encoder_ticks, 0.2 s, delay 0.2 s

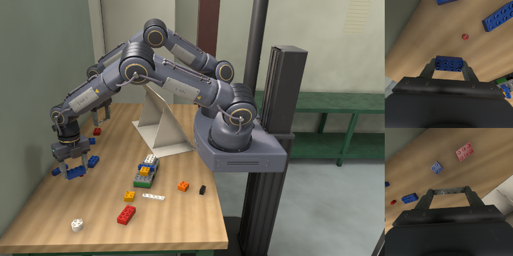R joints -24 66 -40 68 19 56 16, 602 -167 917, 0 0 -100, -39 -92 0, 79. L joints 1 65 1 63 -26 54 -33, 617 186 873, 1 0 -100, -75 -66 0, 63. Torso joints 592. Base. Camera 272 997 1439, -7 -90 -43, -100 6 4
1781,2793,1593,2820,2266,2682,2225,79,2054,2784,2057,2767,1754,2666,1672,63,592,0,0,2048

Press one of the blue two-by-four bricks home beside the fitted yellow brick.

1780,2793,1593,2820,2266,2682,2225,69,2065,2666,2081,3019,1678,2560,1599,53,591,0,0,2048
